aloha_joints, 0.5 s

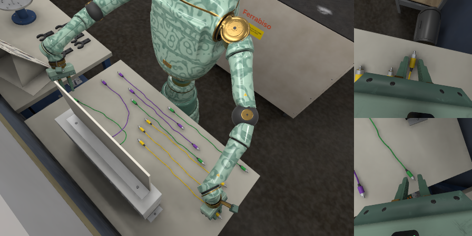R joints 49 37 -44 71 97 -86 -42, 566 -263 77, 20 39 -90, 98 -15 15, 25. L joints 61 51 -80 42 81 -74 113, 479 629 15, -1 43 -90, 100 0 -1, 25. Torso joints 423. Base. Camera 721 507 982, -41 -28 -87, -68 73 9
[1.065, 0.886, -1.401, 0.731, 1.407, -1.294, 1.973, 0.22, 0.857, 0.651, -0.770, 1.234, 1.690, -1.507, -0.727, 0.22, 0.423, 0.000, 0.000, 0.000]

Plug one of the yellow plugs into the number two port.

[1.098, 0.977, -1.389, 0.902, 1.419, -1.394, 2.042, 0.22, 0.856, 0.652, -0.770, 1.236, 1.690, -1.507, -0.726, 0.22, 0.423, 0.000, 0.000, 0.000]
